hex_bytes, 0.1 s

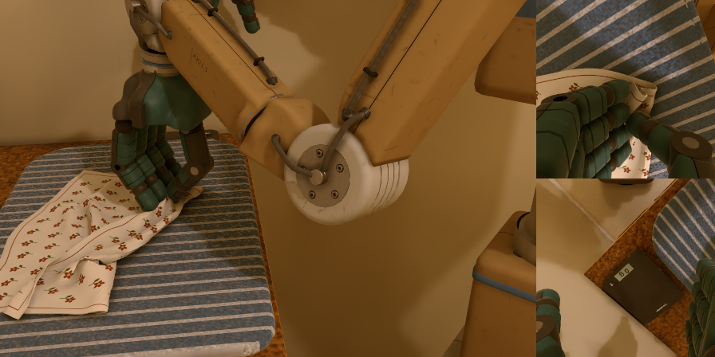R -95 249 1072, 0 100 0, -62 0 -78, 156, tips 0 -96 181, 43 93 184, 14 93 184, -14 93 184, -43 93 184. L -154 400 754, -8 100 5, 93 9 -35, 0, tips 0 13 180, 43 -6 184, 14 -6 184, -14 -6 184, -43 -5 184. Camera 515, -1 46 89, 100 1 0

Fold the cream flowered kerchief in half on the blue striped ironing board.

8098007FA8008008000008008008008008008008008008008008008008008008008037EE7AA89A819802FFF800800800800800800800800800800800800800800800
